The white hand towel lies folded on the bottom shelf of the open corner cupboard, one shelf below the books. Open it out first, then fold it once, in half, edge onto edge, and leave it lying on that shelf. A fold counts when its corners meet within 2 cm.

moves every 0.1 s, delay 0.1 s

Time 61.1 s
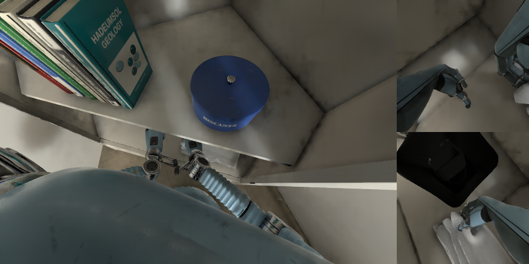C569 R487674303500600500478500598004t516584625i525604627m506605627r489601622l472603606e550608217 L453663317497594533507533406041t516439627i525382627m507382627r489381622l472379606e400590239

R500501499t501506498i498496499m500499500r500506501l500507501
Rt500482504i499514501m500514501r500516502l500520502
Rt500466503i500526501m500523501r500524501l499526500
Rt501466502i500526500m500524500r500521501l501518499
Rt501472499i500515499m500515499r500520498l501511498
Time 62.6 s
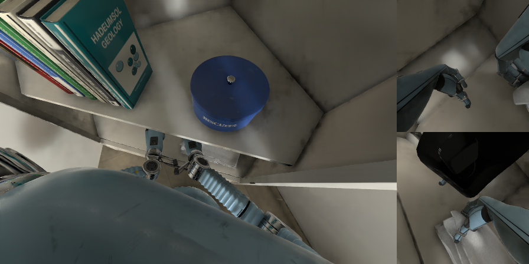C569 R487675303500600500478500598043t517555628i524612627m506616627r489614622l472616606e550608217 L453663317497594533507533406041t516439627i525382627m507382627r489381622l472379606e400590239

R500490498t499500500i500498501m500497501r500494500l500495500e505499501
R499488498m500497500e506499501
R499488499i500512500m500510500r500514500l501511499
Rt500492500i500520500m500519500r500522501l500523500
R500497500r500520500l500521500
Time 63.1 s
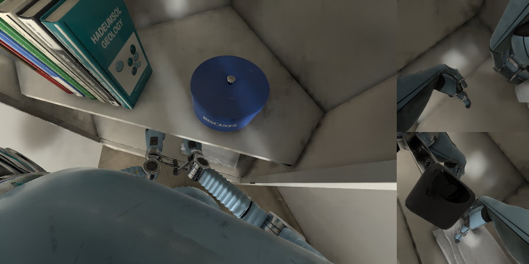C569 R487670302500600500478500598042t516555628i524613628m506614627r489611622l472613606e552608217 L453663317497594533507533406041t516439627i525382627m507382627r489381622l472379606e400590239

Rr500510499
Rm500502500
Rl500501500
hold
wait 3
L495503495500501501500
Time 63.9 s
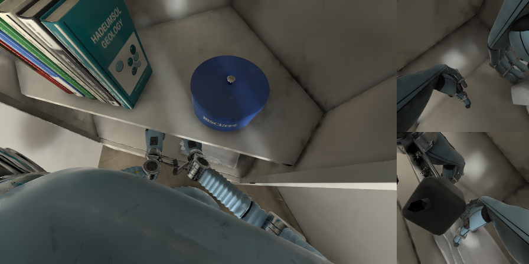C569 R487669302500600500478500598067t516547628i525630627m506631627r489631622l472634606e552608217 L453663317497594533507533406041t516439627i525382627m507382627r489381622l472379606e400590239

L490506490501502503500
L489506488501503504500
R499500500 L490506487501503504500
R494500502500498500500 L493506484502504505500
R488501504500496500500 L497505481503505505500
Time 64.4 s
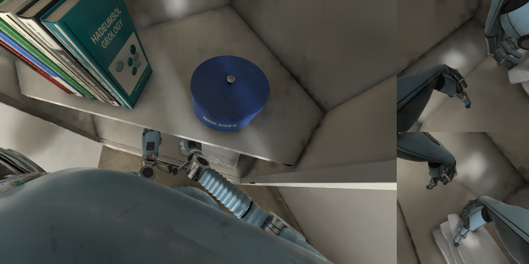C569 R486669302500600500478500598067t516547628i525630627m506631627r489631622l472634606e552608217 L448666311492593535500535406041t516439627i525382627m507382627r489381622l472379606e398588237

R487502505500495500500 L498505478504506506500
R488503504500496501500 L499504479504506506500
R492506503500497501500 L500502487
R495509503500498500500 L501501496500501501500
R497511503 L500500500
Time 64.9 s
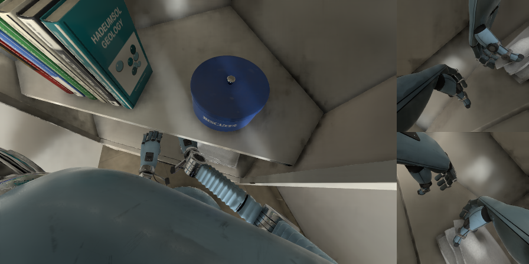C569 R480673305500600500471500596067t516547628i525630627m506631627r489631622l472634606e549608222 L447668302488590541489540409041t516439627i525382627m507382627r489381622l472379606e398587233

R498511502
R500507501 L500500500
R500502499
R499500497t500501500
R499500494
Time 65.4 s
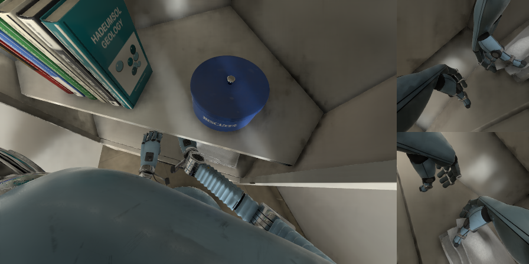C569 R480675305500600500471500596067t516546628i525630627m506631627r489631622l472634606e547608223 L447668302488591541489539409041t516439627i525382627m507382627r489381622l472379606e398587233

R499500493
R499501493
R499501493
R499500493
R499500492e502500496
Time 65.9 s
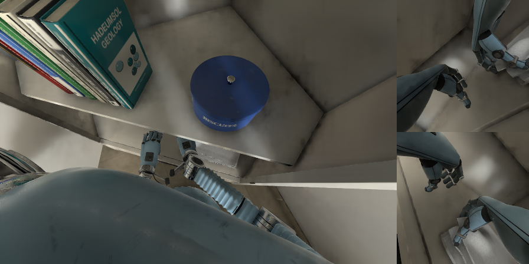C569 R479675301500600500470500596066t516548628i525630627m506631627r489631622l472634606e547608219 L447668302488591541489539409041t516439627i525382627m507382627r489381622l472379606e398587233

R499501493
R499501496
R500499499t501499499
R501493500
R502489500
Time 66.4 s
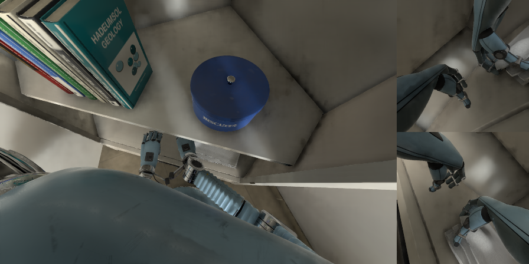C569 R479675299500600500471500596065t517549628i525630627m506631627r489631622l472634606e548608218 L447668302488591541489539409041t516439627i525382627m507382627r489381622l472379606e398587233

R502488500t500498500
R504489500t499500500r500496500l500495500
R508491501t499503500i500498500m500499500r500494500l500494500
R511493502t499500500i501500500m501500500r500499500l500499500
R513495503t500504500i500497500m500498500
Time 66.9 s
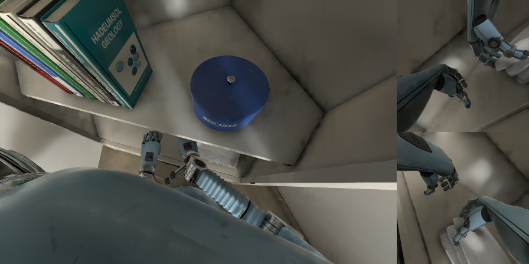C569 R482669300500600500471500596063t516550628i525629627m507631627r489627622l472630606e552608217 L447668303488591541489539409041t516439627i525382627m507382627r489381622l472379606e398587233

R514497504t500499500i500499500
R509499503
hold
hold
hold
R499500504t500502500i500499500r500494500l500494500
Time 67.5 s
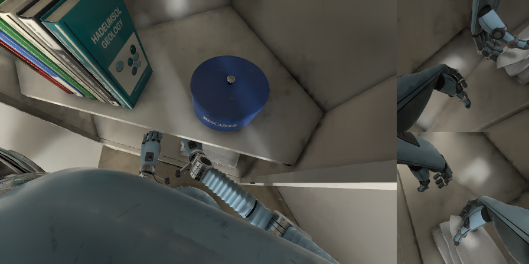C569 R486669301500600500471500596062t516549628i525628627m506629627r489629622l472632606e556607218 L447668303488591541489539409041t516439627i525382627m507382627r489381622l472379606e398587233

R498501508t500507500i500495500m500498500
R497502510t500503500i500498500m500499500
R497502509t500508500i500494500m500496500r500497500l500498500
R498504506t500501500i500498500m500499500l500498500
R499505503t500507500i500495500m500497500r500498500l500498500e500500505
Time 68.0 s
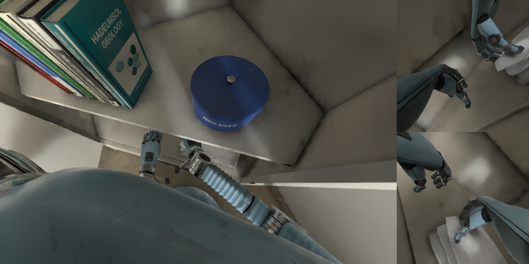C569 R485670305500600500471500596052t516556628i525623627m506626627r489623622l472626606e553607222 L447668303488591541489539409041t516439627i525382627m507382627r489381622l472379606e398587233

Rt500498500i500501500m500498500r500502500l500502500
Rt500497500i500502500
R501500500
Rt500503500i500497500m500495500r500497500l500496500
R500500500t500505500i500496500m500498500r500495500l500494500
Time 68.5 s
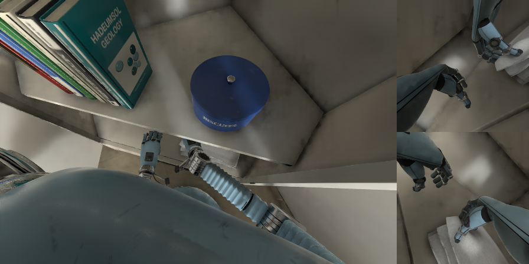C569 R485671305500600500471500596052t516555628i525624627m506624627r489624622l472627606e554607222 L447667302488591541489539409041t516439627i525382627m507382627r489381622l472379606e398587233

Rt500503500m500496500r500497500l500497500
Rt500505500i500496500r500495500l500496500
Rt501512499i499491499m500494499l500496500
Rt500501500i500498500m500499500r500495500l500496500
Rt500510498i500490499m500491499r500493500l501493500
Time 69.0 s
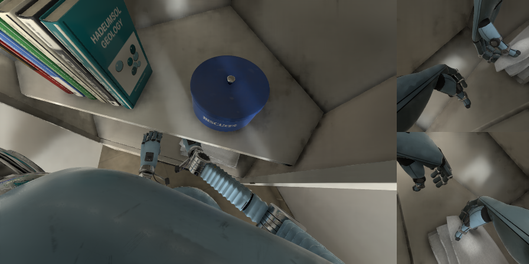C569 R485671305500600500471500596034t516565628i524614627m506617627r489617622l472619606e554607222 L447668302488591541489539409041t516439627i525382627m507382627r489381622l472379606e398587233

Rt500499499i501500500m500496500r500498500l501499500
Rt500505501i500495500m500495500r500495500l500495500
Rt500503501i500497501m500495501l500496500
Rt500506500i500497500m500499500r500495500l500494500
Rt501513497i499493499m500497499r500496500l500496500
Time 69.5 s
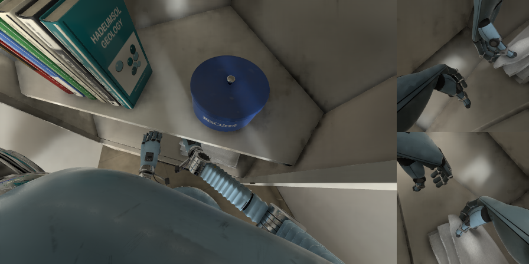C569 R485671305500600500471500596024t516569628i525609627m506611627r489610622l472613606e554607222 L447668302488591541489539409041t516439627i525382627m507382627r489381622l472379606e398587233

Rt502520491i499488497m500495498r500496500l500497500
Rt502520490i499487497m500493499
Rt501514491m500494499r500498500l500498500
Rt501511492i499491498r500498500l500498500
Rt501515493i498486497m500491499r500493500l500494500
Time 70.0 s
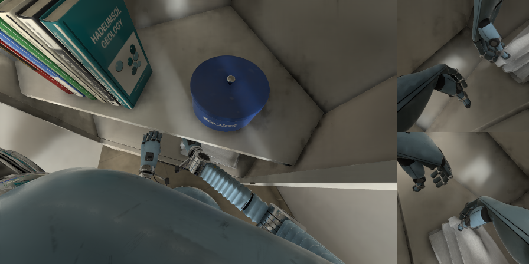C569 R485671305500600500471500596003t517584623i525602626m506606626r489605622l472608606e554607222 L447668302488591541489539409041t516439627i525382627m507382627r489381622l472379606e398587233

hold
hold
hold
hold
R502495500501500500500
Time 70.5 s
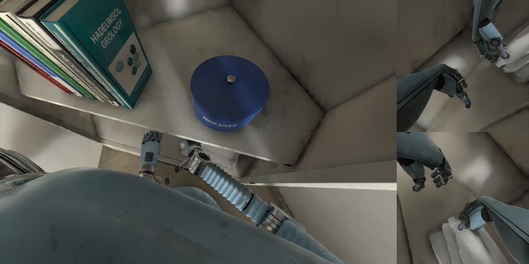C569 R485671305500600500471500596001t517585624i524602627m507604627r489600623l472602606e554607222 L447668302488591541489539409041t516439627i525382627m507382627r489381622l472379606e398587233

R504490500
R506488499501500500500
R506487499501500501500
R507488500501500501500
R508488500501501501500
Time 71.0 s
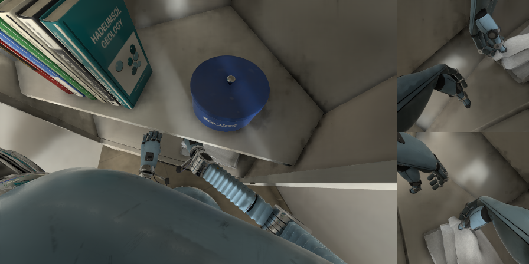C569 R487666305499600501471499596001t517585624i524602627m507604627r489600623l472602606e557607221 L447668302488591541489539409041t516439627i525382627m507382627r489381622l472379606e398587233

R509487500501502501500
R509488499501502501500
R506493499
R502498500
hold
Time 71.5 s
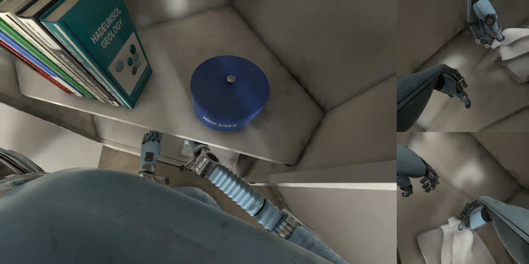C569 R491660305498600503473497596001t517585624i524602627m507604627r489600623l472602606e561606219 L447668302488591541489539409041t516439627i525382627m507382627r489381622l472379606e398587233

hold
hold
R494503498500499499500
R489507496499498498500
R488509496
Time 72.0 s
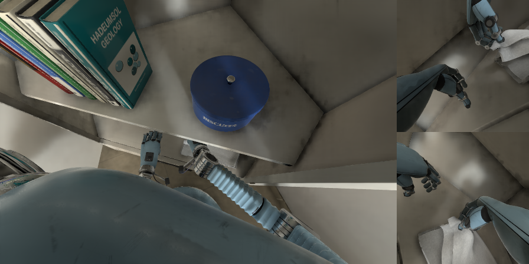C569 R489662304499600502472498596001t517585624i524602627m507604627r489600623l472602606e559606219 L447668302488591541489539409041t516439627i525382627m507382627r489381622l472379606e398587233

R489510496499499499500
R490512495e493501503
R491512496499499500500e494501503
R495507498
R498502498r500499500
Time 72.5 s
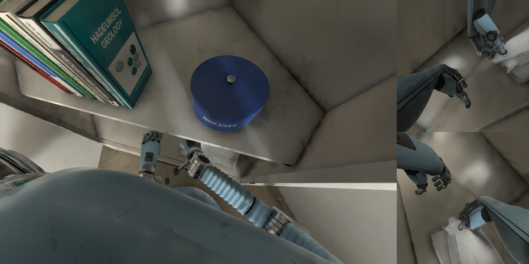C569 R484667303500600500470500595001t517585624i524602627m507604627r489600623l472602606e555607220 L447668302488591541489539409041t516439627i525382627m507382627r489381622l472379606e398587233

Rt500505498i499493498m500498499r500503500l500504500
Rt499489503i500505500m500507500r500511500l500512500
Rt499478504i501513500m500512500r500516500l501514500
Rt500479503i501515500m500512500l500513499
Rt500486501r500507500
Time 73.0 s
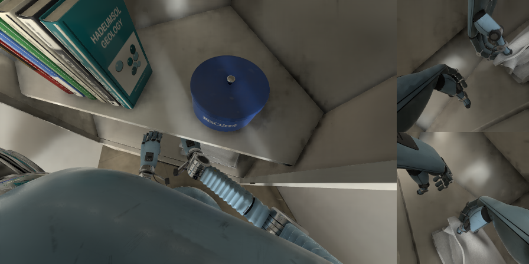C569 R484667302500600500470500595024t516571627i525611627m507613627r489613623l473615607e555607220 L447667302488591541489539409041t516439627i525382627m507382627r489381622l472379606e398587233

Rt500493500i500503500m500502500l500504500
Rt499494501
Rt500496499
Rt501503498
hold
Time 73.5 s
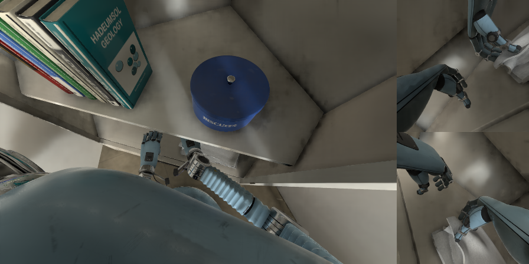C569 R484667302500600500470500595042t516558628i525617627m507617627r489617623l473621606e555607220 L447667302488591541489539409041t516439627i525382627m507382627r489381622l472379606e398587233

hold
hold
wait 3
R500499500
R500495499
R501491498
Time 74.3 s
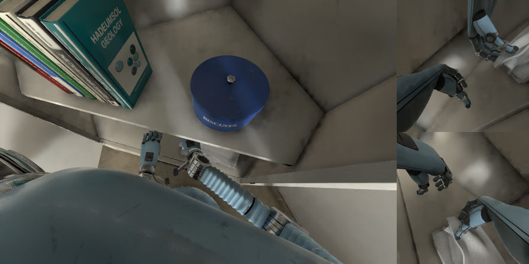C569 R484667302500600500470500595039t516561627i525617627m507617627r489617623l473621606e555607220 L447668302488591541489539409041t516439627i525382627m507382627r489381622l472379606e398587233

R501490495
R500492493
R500495490
R500499487
R500501484
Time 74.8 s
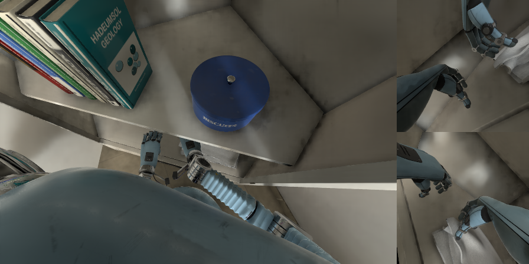C569 R484663298500600500470500595039t516561627i525617627m507617627r489617623l473621606e556607216 L447667302488591541489539409041t516439627i525382627m507382627r489381622l472379606e398587233

R500503484
R500502490
hold
R500500499
hold
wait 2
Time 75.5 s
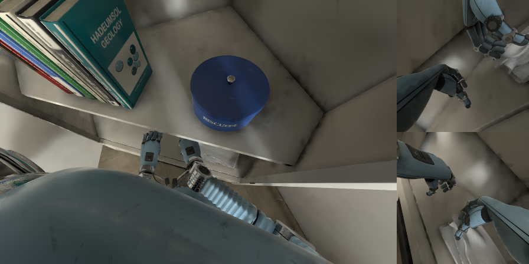C569 R484664293500600500470500595039t516561627i525617627m507617627r489617623l473621606e556607212 L447667302488591541489539409041t516439627i525382627m507382627r489381622l472379606e398587233

R496499505500502500500t500494501i500505500m500505500r500506500l500505500
R492499509500504500500
R490498510500505500500t500496500
R490499510500505500500e484502508
R490500510500504500500
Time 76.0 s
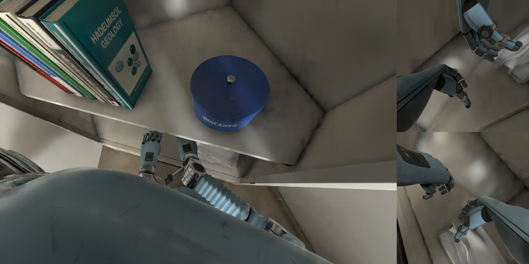C569 R480664297500600500477500597049t516556628i525622627m507622627r489623623l473625606e549608214 L447667302488591541489539409041t516439627i525382627m507382627r489381622l472379606e398587233

R491501509500503500500
R494503508500502500500
R496505507500501500500t500499500
R497507506500501500500
R499509504
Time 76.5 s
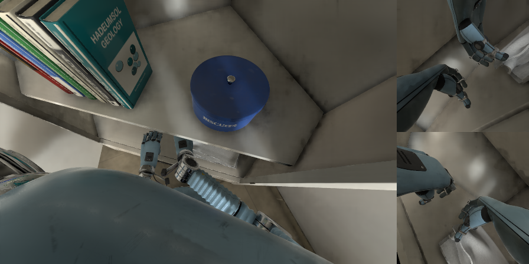C569 R477666301500600500480500598048t516557628i525622627m507622627r489623623l473625606e545609217 L447667302488591541489539409041t516439627i525382627m507382627r489381622l472379606e398587233

R499505502
hold
R500500500
Rt500505500i500495500m500495500r500495500l500496500
Ri500496500m500498500r500493500l500494500
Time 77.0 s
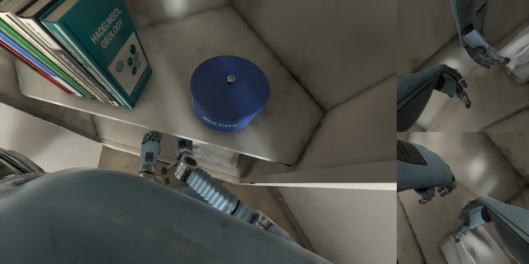C569 R477668302500600500481500598049t516556628i525622627m507622627r489623623l473625606e543609218 L447668302488591541489539409041t516439627i525382627m507382627r489381622l472379606e398587233

Ri500496500m500496500r500496500l500496500
Rt500507499i499495499m500497499r500494500l500494500
Rt500503499i500495500m500495500l500496500
Rt500503499i500495500m500495500r500495500l500495500
Rt500504499i500496500m500495500r500497500l500497500
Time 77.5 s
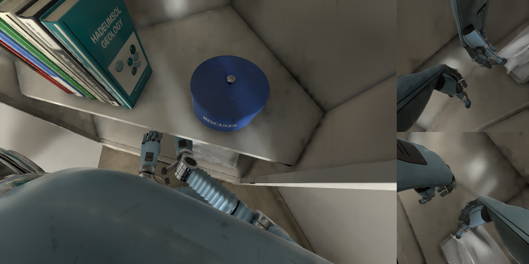C569 R477668302500600500481500598033t516564627i525613627m507615627r489614623l473617606e543609218 L447668302488591541489539409041t516439627i525382627m507382627r489381622l472379606e398587233

Rm500499500r500495500l500495500
Rt500513498i499492499m500496499r500495500l500495500
Rt501519497i499488498m500493499r500495500l500495500
Rt501514497i499491498m500494499
Rt500505500i500496500m500496500r500496500l500496500
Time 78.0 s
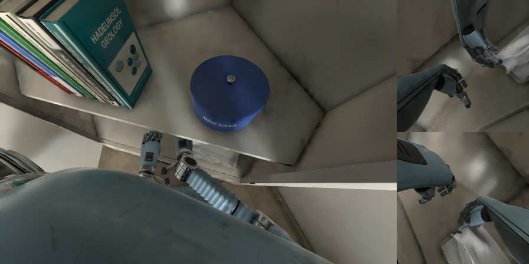C569 R477668302500600500481500598004t517583624i524601625m507606626r489607623l472609606e543609218 L447668302488591541489539409041t516439627i525382627m507382627r489381622l472379606e398587233

Rt500496499i501501501r500496500l500496500
Rt500494500i501502501m500500501
Rt499495500i500498500m500496500r500495499l500495500
Rt499499501i500498500r500494499l500494500
Rt499500502i500498501m500497500
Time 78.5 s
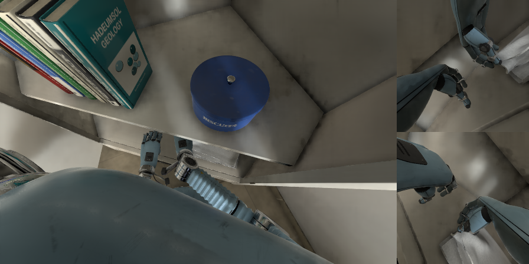C569 R477668302500600500481500598007t516578625i524600626m507603627r489600622l472602606e543609218 L447668302488591541489539409041t516439627i525382627m507382627r489381622l472379606e398587233

Rt500500501i500500501
Ri500501501
hold
Rt500501500i500499500
Rt501508497i500495498m500497499
Rt501515494i499490497m500495499
Rt502519491i498488496m499493498r500499500
Rr500498500l500499500
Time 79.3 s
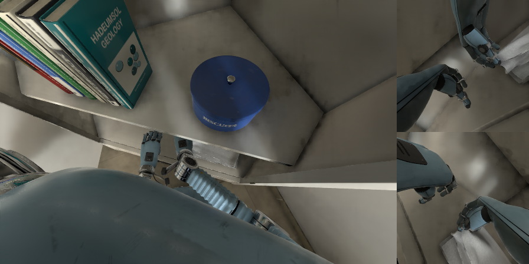C569 R477668302500600500481500598000t517583624i524596626m507601626r489598622l472600606e543609218 L447668302488591541489539409041t516439627i525382627m507382627r489381622l472379606e398587233

Rt501513494m500493498
hold
hold
R501499500t502513494i499490497m500491498r500499500l500498500
R504495500501499500500t502514493r500498500
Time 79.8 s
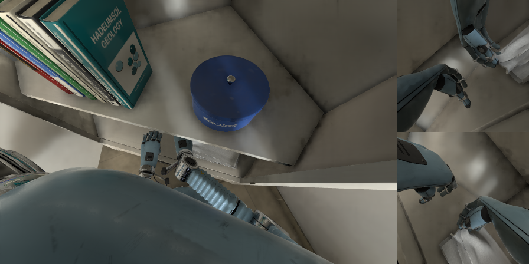C569 R477668302500600500481500598000t516587623i524595626m507601627r489596622l472599606e543609218 L447668302488591541489539409041t516439627i525382627m507382627r489381622l472379606e398587233

R508490501l500498500
R510488501501499501500i498489496m499490497r500498500l500498500
R511489501502499501500t502515492
R512490501502499501500
R514491500502500501500
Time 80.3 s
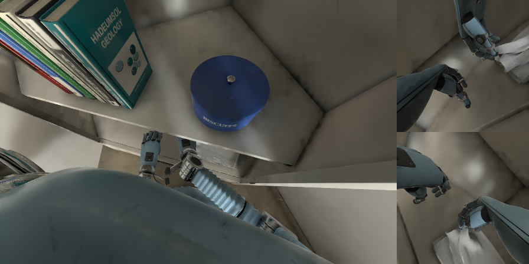C569 R481663303499600502479498598000t516588623i525594626m506601627r489593622l472596607e548608217 L447668302488591541489539409041t516439627i525382627m507382627r489381622l472379606e398587233

R515491500502500501500
R514492500502500501500e517497499
R509495501e512497501
Re503499500
R500500500
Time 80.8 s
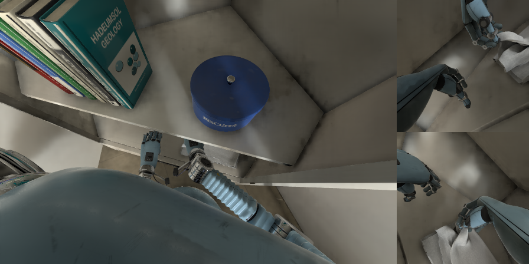C569 R488659303498600505479494598000t516588623i525594626m506601627r489593622l472596607e556607215 L447668302488591541489539409041t516439627i525382627m507382627r489381622l472379606e398587233

hold
hold
hold
R515499505499505502500 Lt500496499i500505500m500505500r500504500l500504500
R529499511499511504500 L502499499t500495500i500504500m500502500
R534499513499513505500 L511499495496501499500t500497500i500504500m500504500
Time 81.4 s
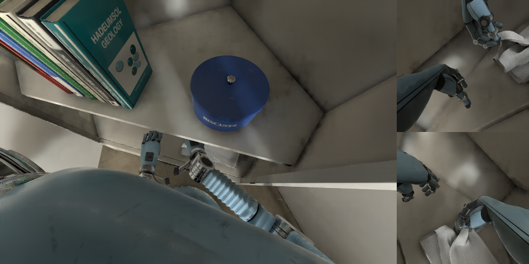C569 R492659305496600505484495599000t516588623i525593626m506601627r489593622l472596607e557607214 L447668302488591541489539409036t517437627i525384627m507384627r489383622l472381606e398587233

R534498513499513505500 L521498490491502498500t500493499i500504499e498498499
R534498512499513505500t502514493 L526497488489503497500t500501500i500501500
R534499512499514505500 L528497488489503497500
R534499513499514504500m500489497e504499499 L527498488489503497500
R531499512499513504500 L527498488489503497500
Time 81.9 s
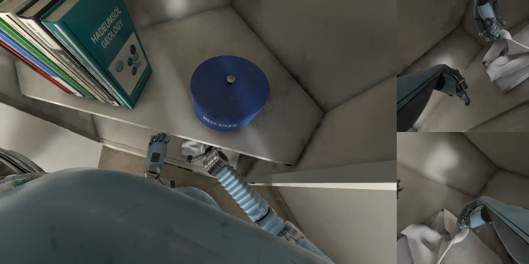C569 R511658311487599504510497599000t516588623i525593626m506601627r489593622l472596607e560606211 L460667296493597525486524404031t517435627i525387627m507386627r489385622l472382606e398587232

R520499507 L527497488489502497500
Rt502515492 L528497488489502496500e504505504
R500499501500501500500 L527498489489503496500
L525498490490503497500
R500499500500500499500 L516498493494502498500
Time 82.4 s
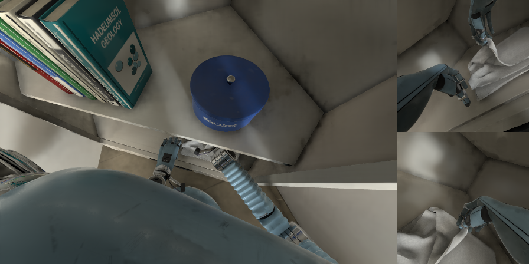C569 R517658314484599505519498598000t516588623i525593626m507601627r489593622l472596607e560606212 L475666289499600504483504402032t516435627i525387627m507387627r489385622l472382606e401590233

R500500499
hold
L499500501500500500500
hold
hold
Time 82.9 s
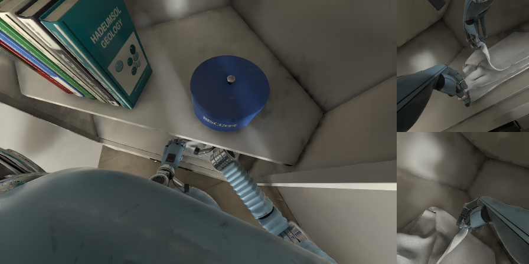C569 R517658314485599505519498598000t516588623i525593626m507601627r489593622l472596607e560606211 L477666287500600500482500402032t516435627i525387627m507387627r489385622l472382606e402590233

L504504502t500506500i500494500m500494500r500495500l500495500
L507507504
L508506507
L507504509
L506502511r500499500
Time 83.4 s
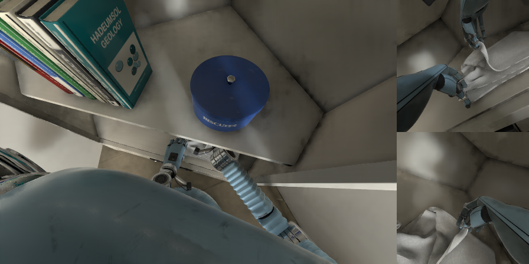C569 R517658314485599505519498598000t516588623i525593626m507601627r489593622l472596607e560606211 L480668289500600500481500402042t517439627i525381627m507381627r489381622l472378606e405593235

L505501512
L505502512
L505503512
L504503511
L504504510e505504511
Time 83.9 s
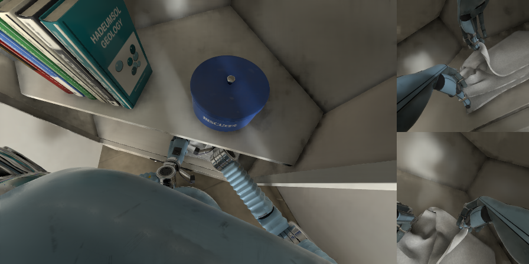C569 R517658314485599505519498598000t516588623i525593626m507601627r489593622l472596607e560606211 L483670296500600500481500402042t517440627i525381627m507381627r489380622l472378606e408596239

L503506508
L503507507
L502508506
L502507506
L502504504
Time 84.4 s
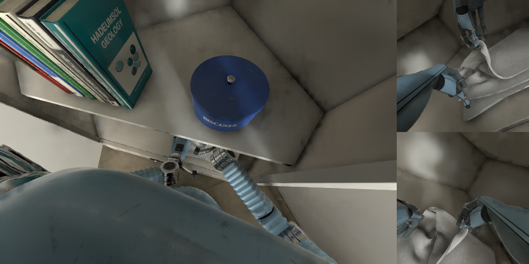C569 R517658314485599505519498598000t516588623i525593626m507601627r489593622l472596607e560606211 L484674300500600500482500402042t517440627i525381627m507381627r489380622l472378606e411598242

L501501501
hold
Li500499500
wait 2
L500501502499500501500t500504500i500496500m500498500r500498500l500497500
L501501504
L501501505i500496500r500498500
